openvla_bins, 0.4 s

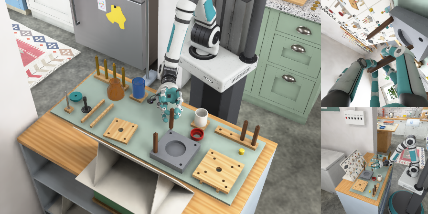R 35 21 1630, 0 72 -69, 100 0 1, 26, tips 0 -4 144, 39 -13 147, 16 24 150, -16 25 151, -73 -24 147. Base. Camera 1333, 2 -70 -71

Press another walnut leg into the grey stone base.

128 136 134 126 128 128 17 128 128 128 128 128 128 128 128 128 128 128 128 128 128 128 128 128 128
